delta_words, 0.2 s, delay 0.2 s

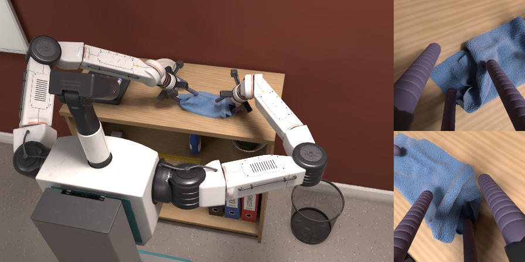R 54 1309 1297, -37 79 49, 46 -31 83, 77. L -116 1309 1357, 50 79 36, 82 -30 -49, 77. Camera 1731, -4 75 66, 100 6 0

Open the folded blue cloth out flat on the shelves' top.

R right 9 down 1 near 1 open 1 L left 10 down 1 away 1 tipaway 0 open 1
